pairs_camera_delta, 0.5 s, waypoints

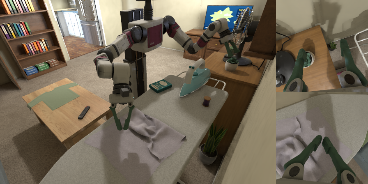R -56 127 543, 5 99 -15, -100 6 2, 4. L 631 -257 975, 44 90 3, -74 38 -56, 100. Camera 1367, -6 -82 -57

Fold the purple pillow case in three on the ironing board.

R: position x=-142 y=+28 z=+16 rotation rx=+0.4 ry=+26.9 rz=+19.2 grip=+22 | L: position x=-1 y=+0 z=+0
